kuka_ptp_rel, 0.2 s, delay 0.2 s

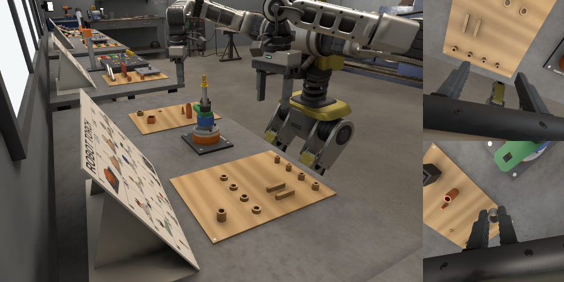R joints 113 33 -108 97 -72 83 90, 452 -132 981, 0 -1 -100, 50 87 0, 15. L joints 102 68 -84 117 102 -103 -120, 371 287 1010, 0 0 -100, 17 -99 0, 70. Torso joints 368. Base. Camera 814 836 1236, -40 -81 -44, -89 45 -2

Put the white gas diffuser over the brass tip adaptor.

R: PTP_REL {A1 2.02, A2 -6.77, A3 2.96, A4 -3.87, A5 3.35, A6 2.32, A7 3.56}
R: GRIP(0.4)
